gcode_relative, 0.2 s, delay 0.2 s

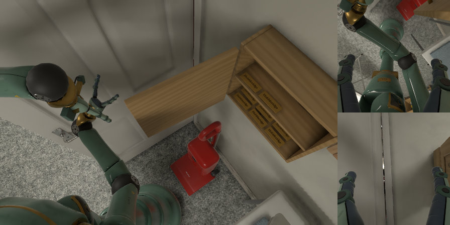R 438 7 1438, 70 -50 51, -58 -81 0, 83, tips 0 -50 96, 0 49 97. L 302 -29 1545, 0 0 -100, 0 -100 0, 83, tips 0 50 96, 0 -49 97. Camera 158 -310 2048, 34 17 -92, 20 -97 -10

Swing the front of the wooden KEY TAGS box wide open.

M2
